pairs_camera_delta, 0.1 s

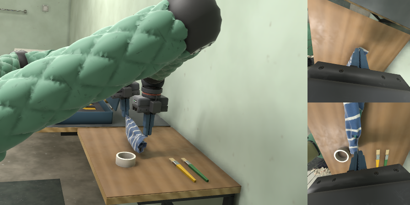R -21 97 1175, -11 96 24, 87 -3 49, 2. L -111 43 1362, 2 95 30, 91 -14 39, 2. Camera 476, 11 -96 -24

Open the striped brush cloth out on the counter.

R: position x=-1 y=-2 z=-2 rotation rx=-0.1 ry=+0.0 rz=+0.0 grip=+2 | L: position x=-1 y=-3 z=-1 rotation rx=+0.0 ry=+0.0 rz=+0.1 grip=+1
